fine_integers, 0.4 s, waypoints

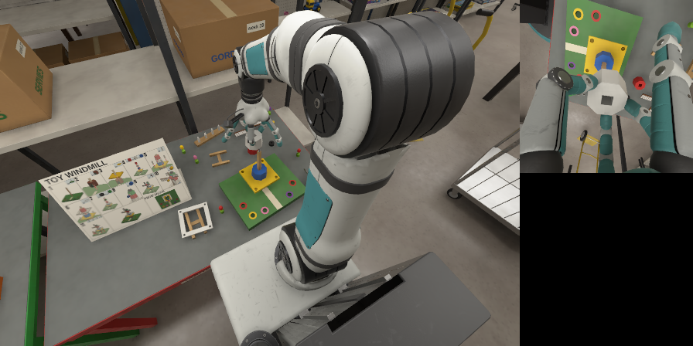R 465 -62 352, 0 0 -100, 84 -55 0, 50, tips 0 -31 146, 94 -30 144, 20 27 146, -20 27 146, -89 -29 145. Base. Camera 3 154 888, 49 -25 -83, -46 -89 0
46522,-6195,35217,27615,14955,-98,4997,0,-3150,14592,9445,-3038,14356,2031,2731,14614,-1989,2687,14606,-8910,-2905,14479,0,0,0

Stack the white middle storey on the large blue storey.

46269,-8219,33105,28251,13816,-35,3524,0,-2206,14242,9873,-3231,14013,1332,2031,14314,-1289,2087,14306,-8917,-2906,14473,-2,1,-2
